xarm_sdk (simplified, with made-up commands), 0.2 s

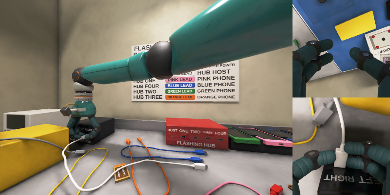R 617 20 34, 2 0 -100, 51 86 1, 10, tips 0 -15 129, 12 12 130, -12 13 130. L 335 436 235, 19 9 -98, -44 90 0, 24, tips 0 21 146, 12 -20 147, -12 -20 147. Base. Head -25 0. Camera 180 -38 191, 91 -42 0, -42 -91 0
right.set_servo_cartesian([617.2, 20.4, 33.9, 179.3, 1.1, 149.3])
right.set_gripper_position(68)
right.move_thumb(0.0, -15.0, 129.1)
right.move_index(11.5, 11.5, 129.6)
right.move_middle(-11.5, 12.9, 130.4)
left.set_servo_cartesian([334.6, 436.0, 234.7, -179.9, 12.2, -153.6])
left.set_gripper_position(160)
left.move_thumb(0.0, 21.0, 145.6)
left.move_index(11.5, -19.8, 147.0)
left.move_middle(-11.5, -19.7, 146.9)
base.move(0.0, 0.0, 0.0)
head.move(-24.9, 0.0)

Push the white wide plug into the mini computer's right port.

right.set_servo_cartesian([616.3, 20.8, 33.9, 179.3, 1.1, 148.9])
right.set_gripper_position(0)
right.move_thumb(0.0, -8.8, 125.4)
right.move_index(11.5, 7.7, 128.0)
right.move_middle(-11.5, 6.5, 127.9)
left.set_servo_cartesian([335.7, 435.6, 234.6, -179.9, 12.1, -153.6])
left.set_gripper_position(159)
left.move_thumb(0.0, 21.3, 145.7)
left.move_index(11.5, -19.2, 146.5)
left.move_middle(-11.5, -19.6, 147.0)
base.move(0.0, -0.1, 0.0)
